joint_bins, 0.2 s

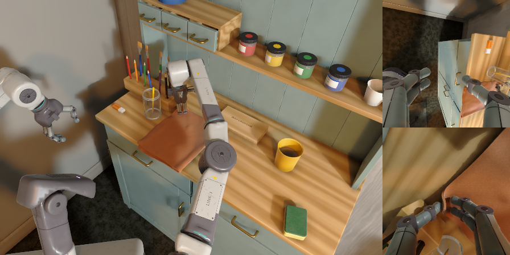R joints 127 31 -79 40 -104 93 7, 879 -343 850, 22 -9 -97, -97 -1 -22, 14, tips 0 -16 145, 12 15 146, -12 15 146. L joints 137 34 -80 81 -79 92 5, 699 75 961, 24 -25 -94, 66 -67 34, 61, tips 0 39 145, 12 -38 147, -12 -39 147. Torso joints 26. Camera -78 -240 1727, 68 -11 -72, -14 -99 2

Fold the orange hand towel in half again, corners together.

129 125 128 122 128 128 125 30 128 128 128 128 128 128 128 128 128 128 128 128 128 128 128 128 122 128 128 128 128 128 128 128 128 128 128
